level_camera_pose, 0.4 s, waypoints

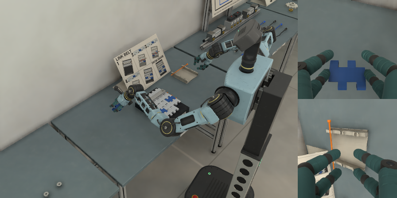R 346 1203 1689, -42 82 39, 59 57 -57, 20, tips 19 -18 131, 19 17 131, -19 18 131, -19 -18 131. L -199 1216 1293, -57 77 29, 45 0 89, 43, tips 19 30 131, 19 -29 131, -19 -36 132, -19 36 132. Base. Camera 1327, 0 67 74, 100 0 0
R587801672458582539559557443020t500500500i500500500m500500500r500500500 L450804573443577529545500589043t500500500i500500500m500500500r500500500 B500500500

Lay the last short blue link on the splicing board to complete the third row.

L492802582446577535555500584043t500500499i500499500m500544484r500456484
